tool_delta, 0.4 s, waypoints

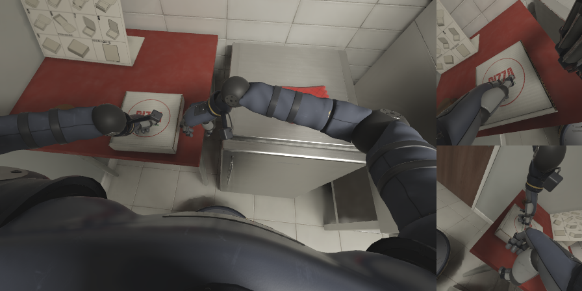R -63 572 300, 0 100 0, -100 0 5, 40, tips 15 19 125, 21 74 126, 4 74 125, -13 75 122, -28 77 110. L -246 603 289, 5 97 -26, 18 -26 -95, 0, tips 64 -95 80, 23 -80 105, 5 -84 111, -13 -79 106, -32 -69 91. Base. Head 11 66. Camera 1522, 0 91 41, 100 0 0

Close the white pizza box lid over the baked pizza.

R500500500500500500499t500499500m500499500r500500500l500500500 L500503486t501501500i500500500m499500500r500500500l500500500 B500500500
